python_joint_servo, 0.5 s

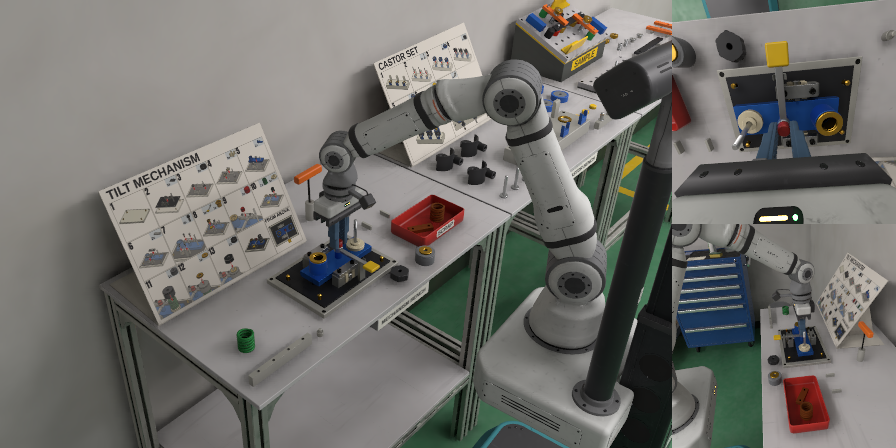R joints -21 20 104 0 55 25, 529 182 86, 0 1 -100, 8 100 1, 17. Torso joints 404. Camera -320 1263 1081, 51 -64 -57, -78 -62 0
arm.servo_j([-0.368, 0.354, 1.814, 0.006, 0.966, 0.440])
arm.gripper.move(0.017)
torso.move(0.404)

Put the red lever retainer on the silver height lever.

arm.servo_j([-0.370, 0.377, 1.823, 0.003, 0.940, 0.443])
arm.gripper.move(0.000)
